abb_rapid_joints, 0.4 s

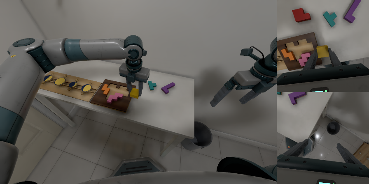R joints 86 88 -76 138 -83 96 -129, 358 -429 148, 0 0 -100, 0 -100 0, 128. L joints 87 14 -89 108 87 -91 67, 507 -29 81, 0 0 -100, -45 -90 0, 47. Torso joints 627. Camera 129 -10 565, 61 -6 -79, -10 -100 0
T_ROB_R: MoveAbsJ [85.9,87.7,-76.2,138.3,-83.0,96.4,-129.1], vmax, fine, tool0;
T_ROB_R: g_MoveTo 128.0;
T_ROB_L: MoveAbsJ [86.5,14.0,-89.2,107.6,86.7,-90.7,67.1], vmax, fine, tool0;
T_ROB_L: g_MoveTo 46.6;
Set_torso [627.3];

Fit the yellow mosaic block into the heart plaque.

T_ROB_R: MoveAbsJ [85.8,87.8,-76.3,138.2,-83.0,96.4,-129.2], vmax, fine, tool0;
T_ROB_L: MoveAbsJ [86.6,20.7,-88.8,101.6,86.4,-90.7,57.7], vmax, fine, tool0;
T_ROB_L: g_MoveTo 35.4;
